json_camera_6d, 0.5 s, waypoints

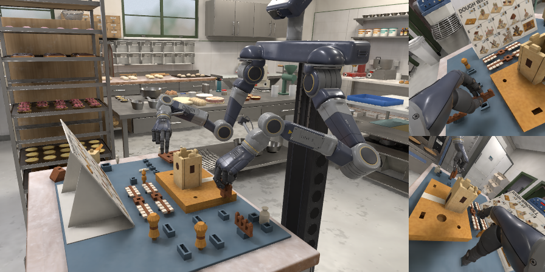R -161 60 1292, 0 100 -3, 5 -3 -100, 96, tips 15 -12 123, 23 106 124, 6 106 125, -10 40 66, -21 39 60. L 62 149 985, -14 86 49, 89 -12 45, 4, tips 15 -36 124, 24 -55 125, 7 -55 125, -10 -40 60, -21 -39 54. Base. Camera 1448, 1 -96 -28
{"right": {"position": [-0.161, 0.060, 1.292], "rotation": [0.999, 0.001, 0.049, 0.049, -0.027, -0.998], "gripper": 0.096, "thumb": [0.015, -0.012, 0.123], "index": [0.023, 0.106, 0.124], "middle": [0.006, 0.106, 0.125], "ring": [-0.010, 0.040, 0.066], "little": [-0.021, 0.039, 0.060]}, "left": {"position": [0.062, 0.149, 0.985], "rotation": [-0.444, -0.497, 0.745, 0.886, -0.117, 0.449], "gripper": 0.004, "thumb": [0.015, -0.036, 0.124], "index": [0.024, -0.055, 0.125], "middle": [0.007, -0.055, 0.125], "ring": [-0.010, -0.040, 0.060], "little": [-0.021, -0.039, 0.054]}, "base": [0.000, 0.000, 0.000]}

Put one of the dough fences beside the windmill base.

{"right": {"position": [-0.161, 0.060, 1.291], "rotation": [0.999, 0.001, 0.049, 0.049, -0.028, -0.998], "gripper": 0.096, "thumb": [0.015, -0.012, 0.123], "index": [0.023, 0.106, 0.124], "middle": [0.006, 0.106, 0.125], "ring": [-0.010, 0.041, 0.066], "little": [-0.021, 0.039, 0.060]}, "left": {"position": [0.043, 0.075, 1.057], "rotation": [-0.444, -0.497, 0.745, 0.886, -0.118, 0.449], "gripper": 0.000, "thumb": [0.016, -0.045, 0.121], "index": [0.023, -0.051, 0.124], "middle": [0.006, -0.051, 0.123], "ring": [-0.010, -0.042, 0.056], "little": [-0.021, -0.040, 0.052]}, "base": [0.000, 0.000, 0.001]}
